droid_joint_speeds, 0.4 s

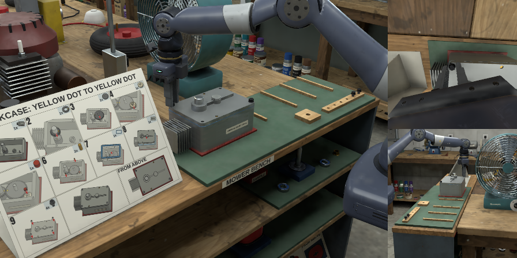R joints -14 61 36 0 83 8, 675 157 126, -1 -1 -100, 11 -99 1, 20. Torso joints 528. Base. Camera -48 1046 653, 52 -71 -48, -81 -59 0

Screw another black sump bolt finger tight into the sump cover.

[0.00, 0.00, -0.01, -0.01, 0.00, -1.42, 0.82, 0.000, 0.000, 0.000, 0.000]
